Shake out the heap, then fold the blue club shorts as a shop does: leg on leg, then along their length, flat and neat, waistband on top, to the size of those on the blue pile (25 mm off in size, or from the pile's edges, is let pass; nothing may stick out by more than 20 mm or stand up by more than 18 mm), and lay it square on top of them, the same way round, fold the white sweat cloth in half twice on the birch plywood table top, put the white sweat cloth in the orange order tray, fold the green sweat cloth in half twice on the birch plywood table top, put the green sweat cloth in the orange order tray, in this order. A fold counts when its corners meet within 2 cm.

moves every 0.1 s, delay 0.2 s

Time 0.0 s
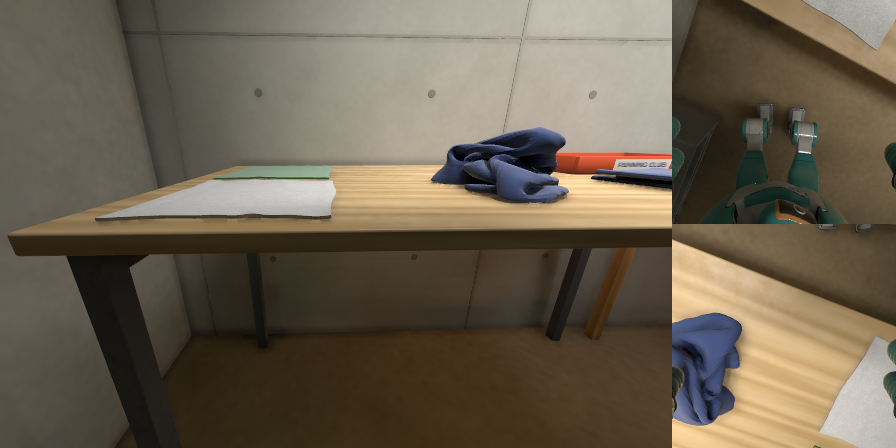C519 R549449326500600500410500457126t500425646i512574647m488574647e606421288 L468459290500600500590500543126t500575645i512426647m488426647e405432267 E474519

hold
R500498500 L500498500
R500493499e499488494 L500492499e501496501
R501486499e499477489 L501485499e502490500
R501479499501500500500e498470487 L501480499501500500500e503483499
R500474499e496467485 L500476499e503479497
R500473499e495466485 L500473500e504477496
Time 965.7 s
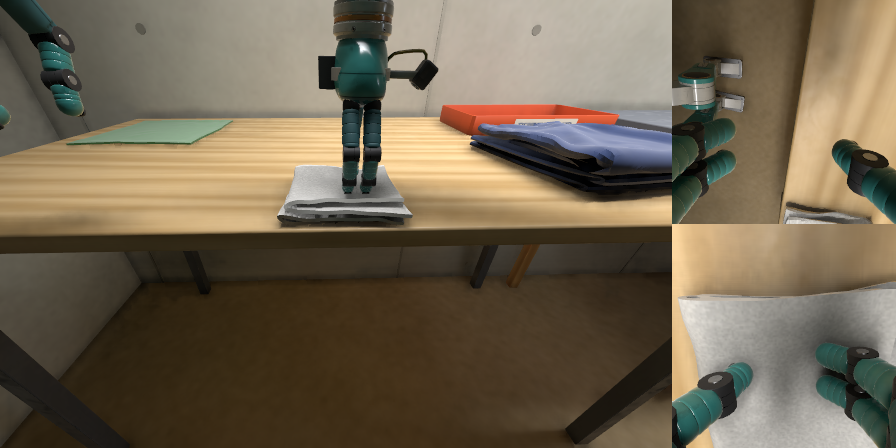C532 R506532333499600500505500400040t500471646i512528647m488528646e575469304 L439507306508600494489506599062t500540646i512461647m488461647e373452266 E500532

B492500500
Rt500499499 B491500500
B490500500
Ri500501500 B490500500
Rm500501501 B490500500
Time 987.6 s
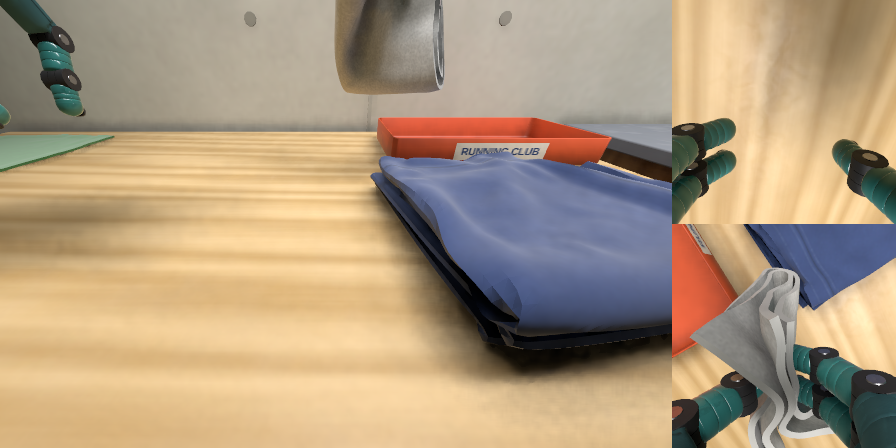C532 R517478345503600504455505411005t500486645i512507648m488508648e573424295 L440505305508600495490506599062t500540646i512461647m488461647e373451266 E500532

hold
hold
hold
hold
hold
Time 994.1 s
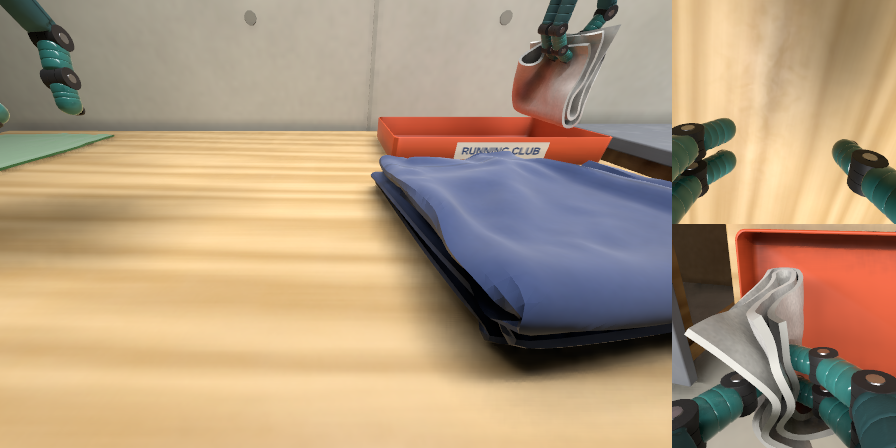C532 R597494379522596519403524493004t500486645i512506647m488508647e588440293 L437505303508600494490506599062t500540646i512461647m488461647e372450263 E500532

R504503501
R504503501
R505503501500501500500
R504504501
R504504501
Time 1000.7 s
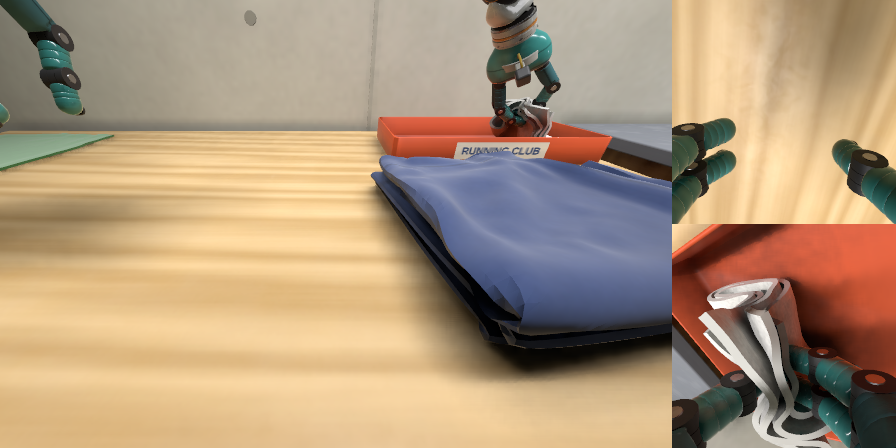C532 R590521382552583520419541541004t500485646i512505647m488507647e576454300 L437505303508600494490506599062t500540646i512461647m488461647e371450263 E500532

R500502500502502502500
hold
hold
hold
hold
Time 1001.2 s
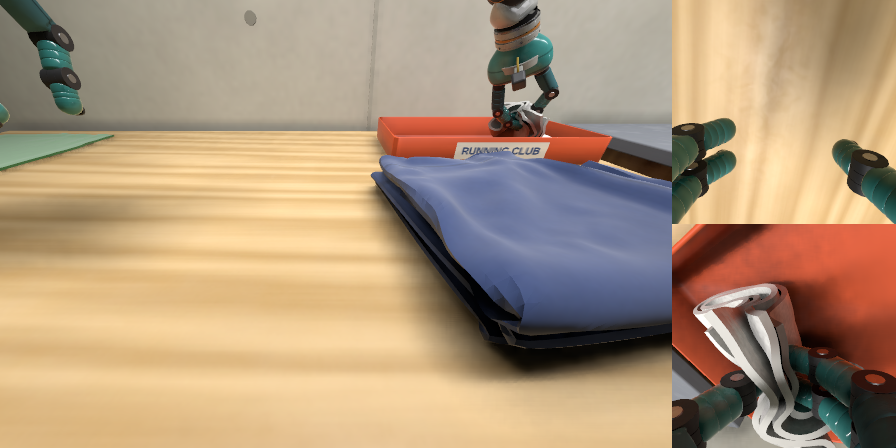C532 R590522382550584521419537545004t500485646i512506647m488507647e577454299 L437505303508600494490506599062t500540646i512461647m488461647e372450263 E500532

R501497500499498500500
R502494499498496501500
R502490499496495502500
R502487499495493502500
R502484499495492502500
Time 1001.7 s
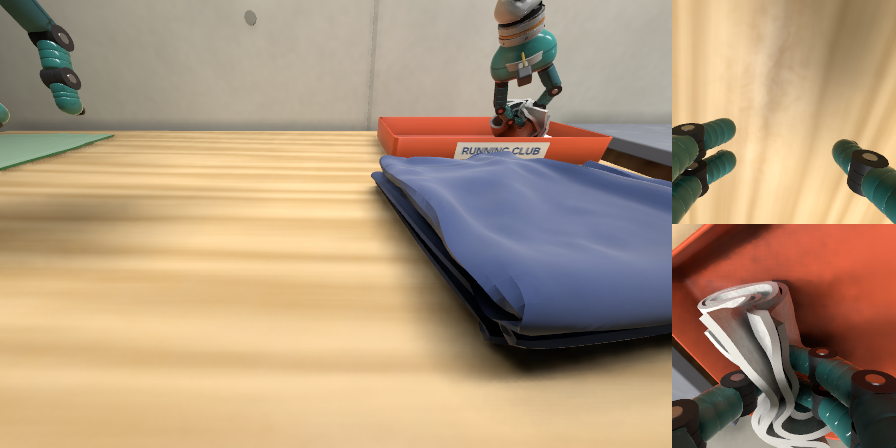C532 R591519382548586520416537539004t500485646i512506647m488507647e579452299 L438505302508600494490506599062t500540646i512461647m488461647e372450263 E500532

R503483499495491503500
R502482499495491505500
R503480498496492506500e508486495
R503478497497493507500
R503478497498493508500
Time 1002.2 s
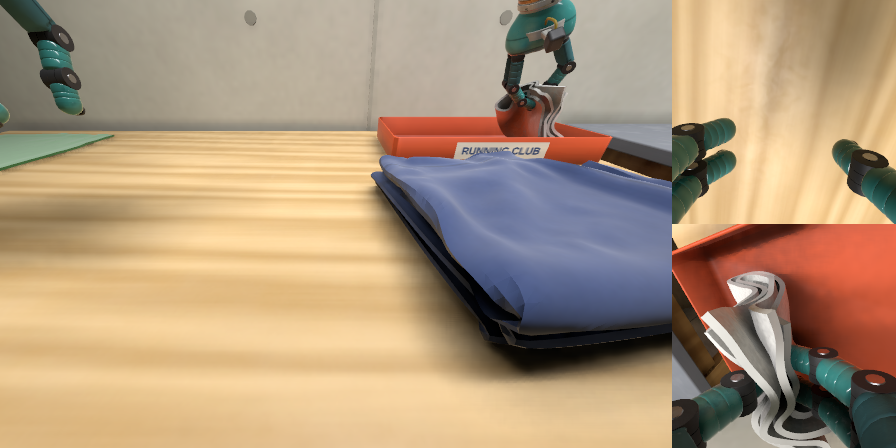C532 R592510381538590520409534522004t500485646i512506647m488507647e582447297 L437505303508600494490506599062t500540646i512461647m488461647e372450263 E500532

R503479497498492509500
R503480497498493509500
R501484498498494508500
R497488499499496507500
R490491499500498506500
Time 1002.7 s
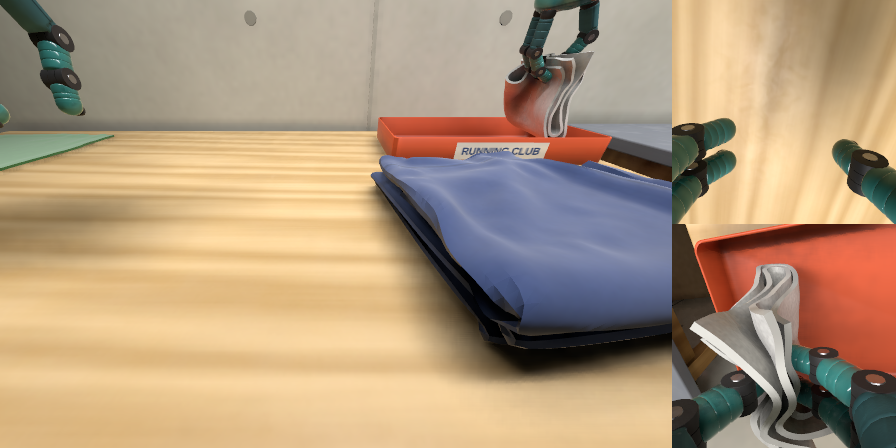C532 R593499380521596520402520509004t500486645i512506647m488507647e588442294 L437505302508600494490506599062t500540646i512461647m488461647e371450263 E500532

R483492499500499505500
R475494500500500505500
R470495501500500505500
R468496501500500505500
R467497501500500505500
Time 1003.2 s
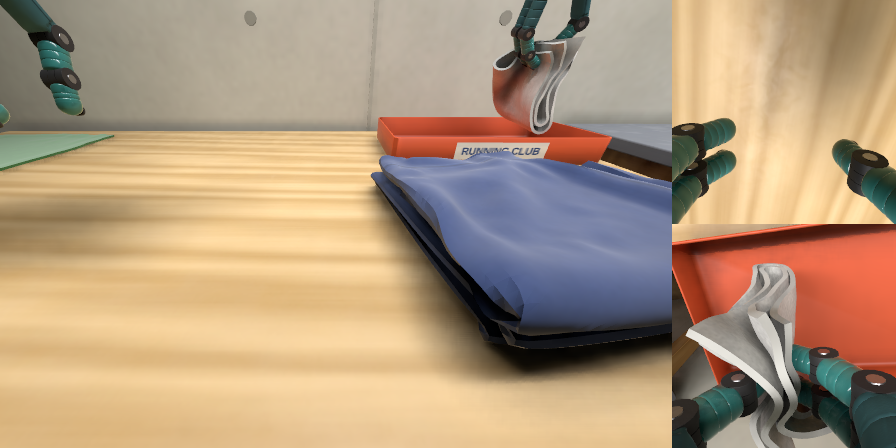C532 R582495380511597520401510507004t500486645i512506647m488507647e587440294 L437505303508600494490506599062t500540646i512461647m488461647e371450263 E500532

R469498501500500504500
R472499501500500504500
R473500502
R474500503501501502500
R474500502501501502500
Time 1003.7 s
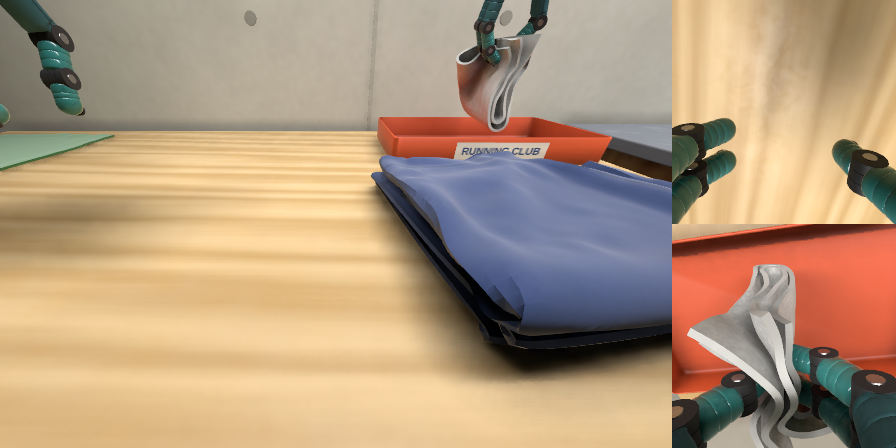C532 R566495380504598520400503507004t500486645i512506648m488508647e581440296 L438505302508600494490506599062t500540646i512461647m488461647e372450263 E500532

R474500502500500502500
R474501502500500502500
R474501502500501502500
R474501501500500502500
R473502501500500502500
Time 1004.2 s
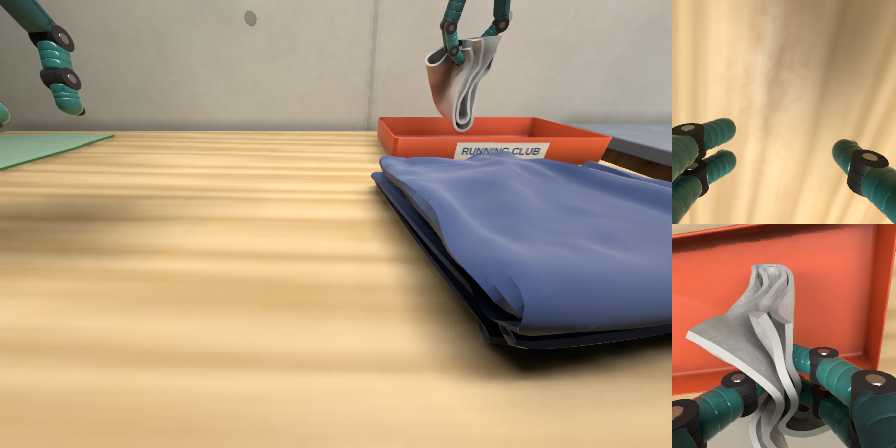C532 R551495381501598521400499509004t500486645i512506648m488508647e573440298 L437505303508600494490506599062t500540646i512461647m488461647e372450263 E500532

R476503502
R480502502500501502500
R485502501
R490501500501500501500
R495501500
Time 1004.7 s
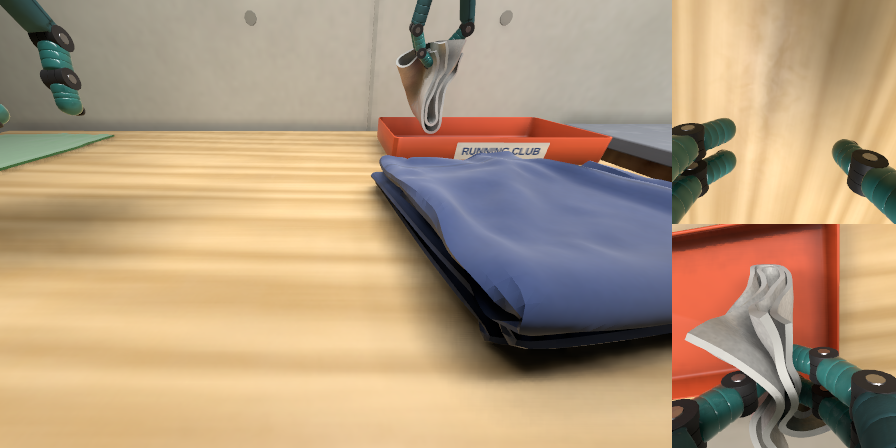C532 R539496382498598521401496510004t500486645i512506648m488508647e565442300 L437505303508600494490506599062t500540646i512461647m488461647e372450263 E500532

hold
hold
hold
hold
R499500500
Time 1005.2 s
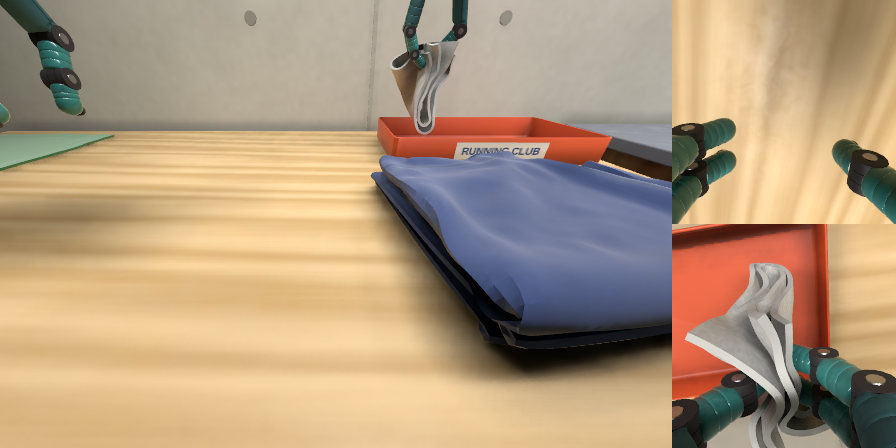C532 R538496382498598521401496509004t500486645i512506648m488508647e565442300 L437505303508600494490506599062t500540646i512461647m488461647e372450263 E500532

R498502501500500501500
R498504502
R498505502499500502500
R497505501499499502500
R498505501500499502500
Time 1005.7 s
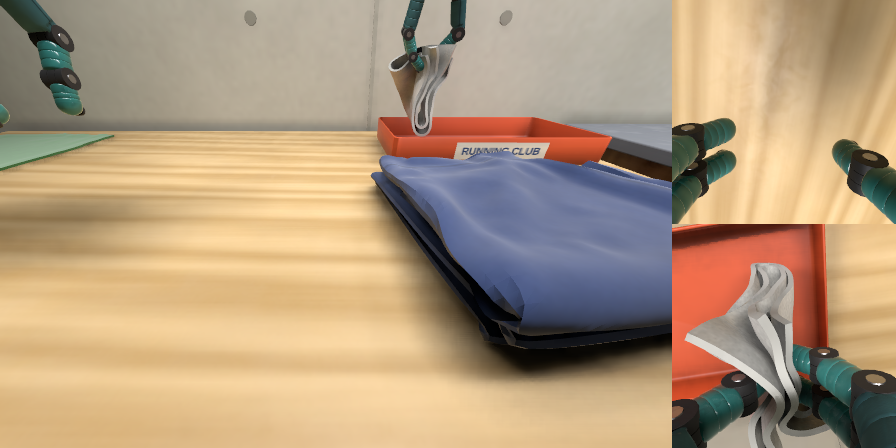C532 R537498383496598520401494509004t500486645i512506648m488508647e564443300 L437505303508600494490506599062t500540646i512461647m488461647e372450263 E500532

R498504502500500502500
R499505502500500502500
R498505502500500502500
R499505501500499503500
R499505501500499503500
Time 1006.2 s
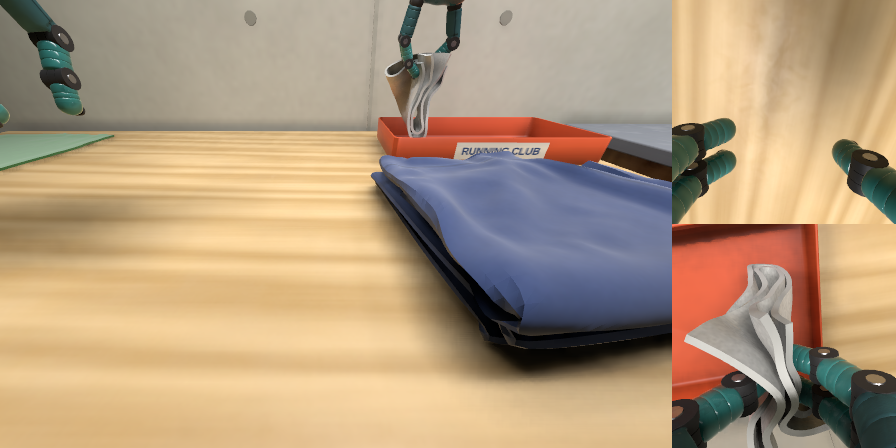C532 R536500384493598520401491509004t500486645i512507648m488508647e563446301 L437505303508600494490506599062t500540646i512461647m488461647e372450263 E500532

R500506501500500502500
R499506501500500502500
R500505501500499503500
R502505501500499505500
R503505500500499506500
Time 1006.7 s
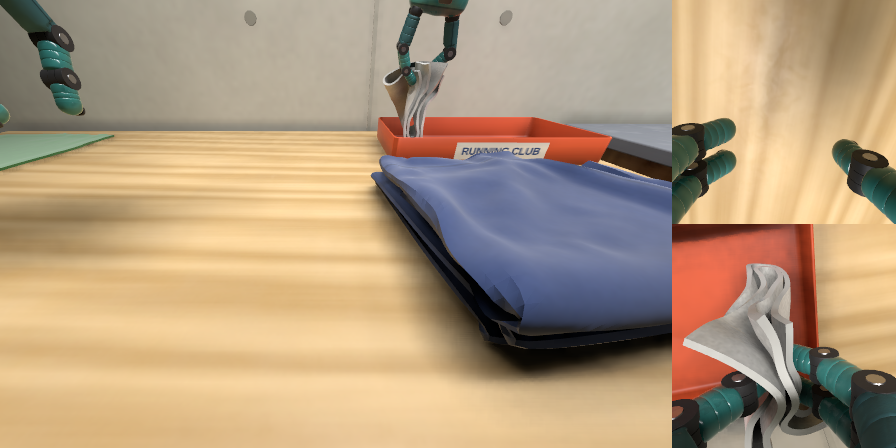C532 R535504384487597520401485507004t500486645i512507648m488508648e564448301 L437505303508600494490506599062t500540646i512461647m488461647e372450263 E500532

R503505499500499505500
R503505500500499505500
R504504500500499505500
R504504499500499505500
R505504499500499505500
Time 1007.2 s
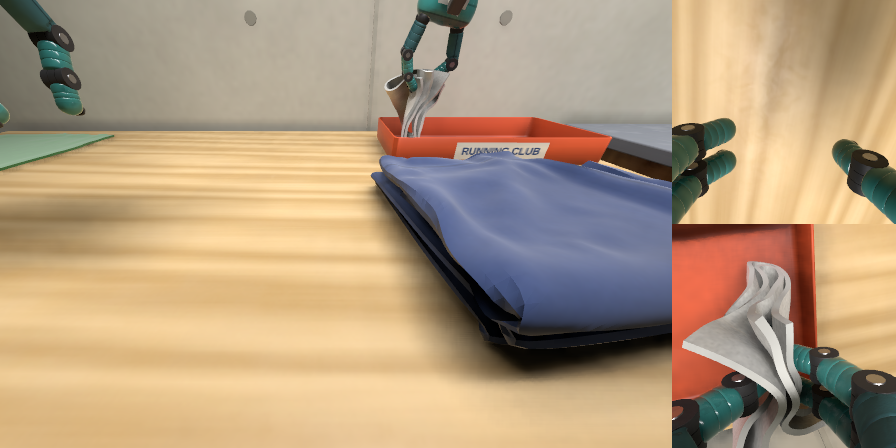C532 R537506384478596520403477506004t500486645i512507648m488508648e570450301 L437505303508600494490506599062t500540646i512461647m488461647e371450263 E500532

R506504500500500505500
R505503500500500505500
R505502500500499504500
R506502499501499504500
R505502499501500504500
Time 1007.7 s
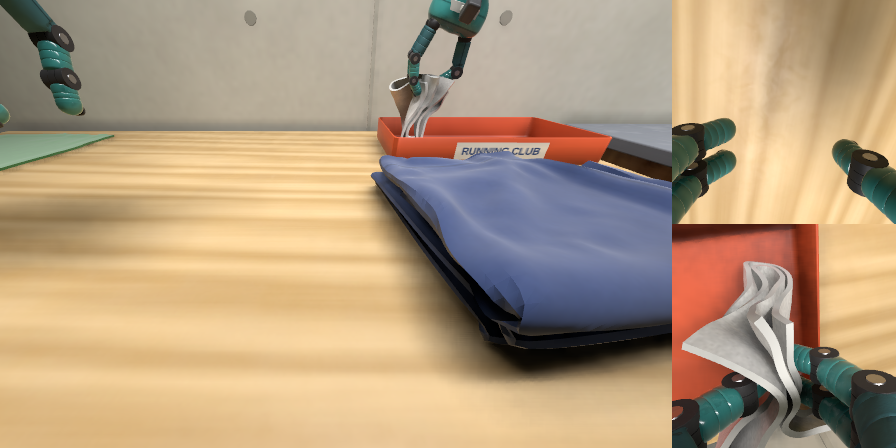C532 R539508384470593519405469505004t500487645i512507648m488508648e575452300 L437505302508600494490506599062t500540646i512461647m488461647e371450263 E500532

R506503500500500504500
R506503500500499504500
R505503499501499504500
R505502500501500504500
R506502500500500503500
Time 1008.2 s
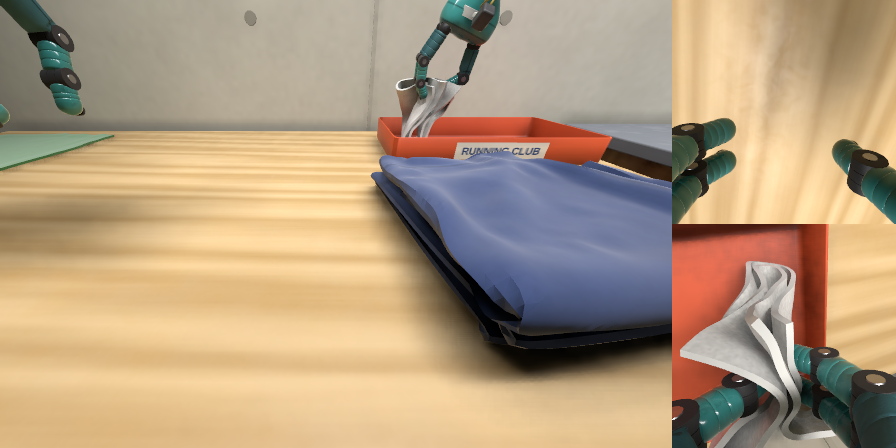C532 R542509384463591520408462504004t500487645i512507648m488508648e580454299 L437505303508600494490506599062t500540646i512461647m488461647e372450263 E500532

R506502499500500503500
R505502499500500504500
R506502500500499504500
R506503500501499504500
R505504499501500504500
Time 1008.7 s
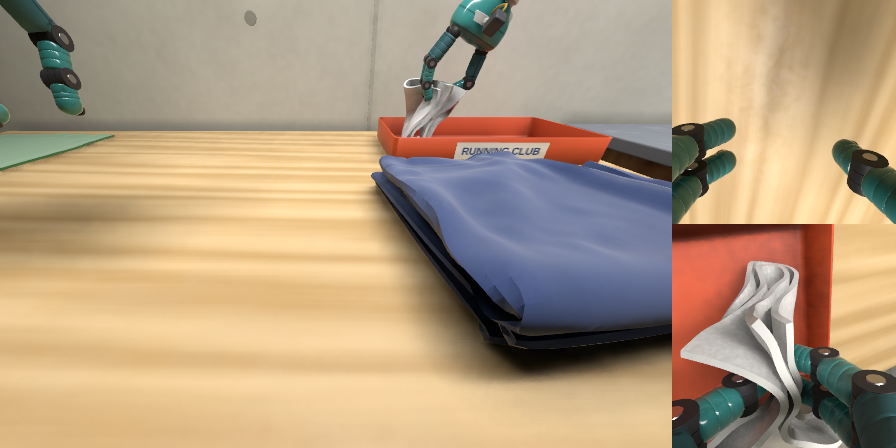C532 R545510383457588520410456503004t500487645i512507648m488508648e583456298 L437505302508600495490506599062t500540646i512461647m488461647e372450263 E500532

R505503499500500504500
R505503500500500504500
R506504500500500503500
R506503500500500503500
R505503500501499504500
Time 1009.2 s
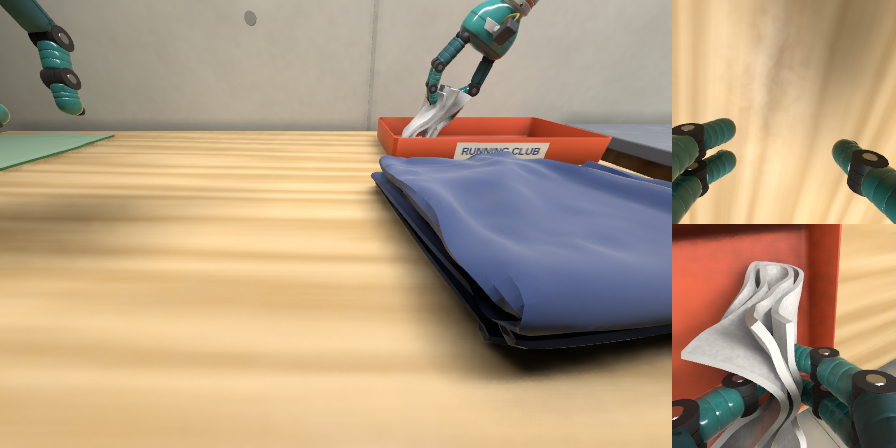C532 R548512383451585521413450503004t500487645i512507648m488508648e586459297 L437505303508600494490506599062t500540646i512461647m488461647e371450263 E500532

R505504499501499504500
R505504499500500504500
R504503500500500504500
R504504500500500504500
R505504499500499504500
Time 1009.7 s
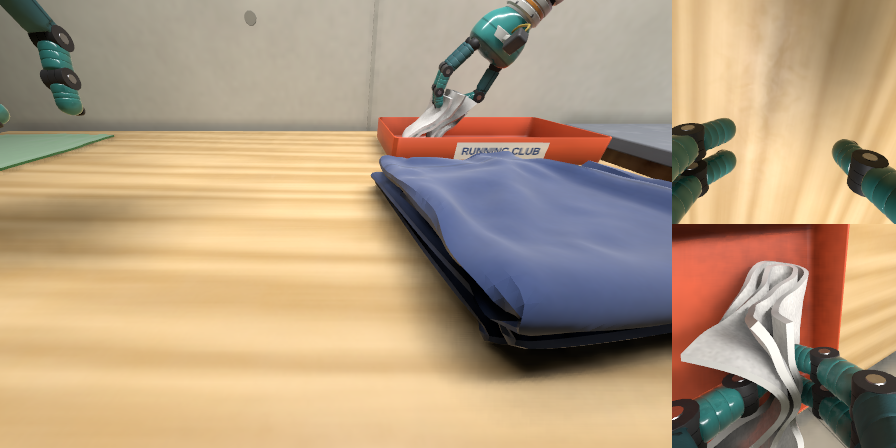C532 R550514383445581521417444502004t500487645i512507648m488508648e587462296 L437505302508600495490506599062t500540646i512461647m488461647e371450263 E500532

R505504499500499504500
R504504500500500503500
R504504500500500503500
R505504500500500504500
R505504500500500504500
